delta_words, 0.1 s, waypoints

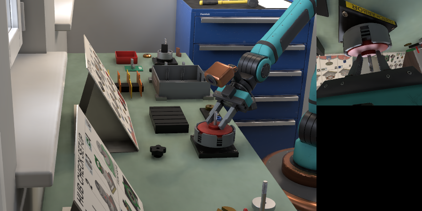R 192 592 1481, -55 64 -54, 70 0 -71, 39. Base. Camera 676, 1 34 94, 100 -3 0

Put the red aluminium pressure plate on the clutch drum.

R down 1 tipaway 0 open 11 B500499500
